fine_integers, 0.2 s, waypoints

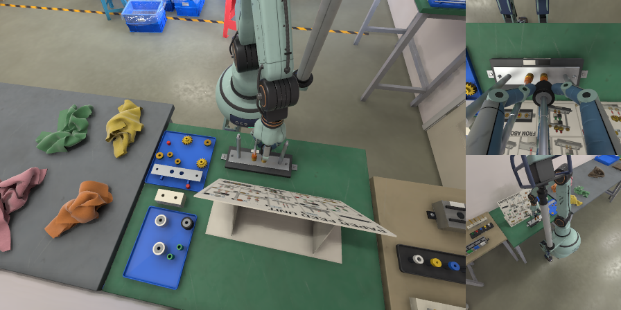R 258 98 870, 0 0 -100, 50 87 0, 31, tips 0 -23 146, 20 12 146, -21 12 146. Base. Camera 626 71 1484, -47 -11 -88, -18 98 -3
25807,9833,87005,-8124,-30311,-26,3130,0,-2278,14649,2044,1186,14618,-2121,1233,14636,0,0,0

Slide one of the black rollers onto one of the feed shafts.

25852,9805,87116,-8124,-30328,-38,4209,0,-2843,14654,2503,1423,14631,-2572,1566,14650,8,-12,1
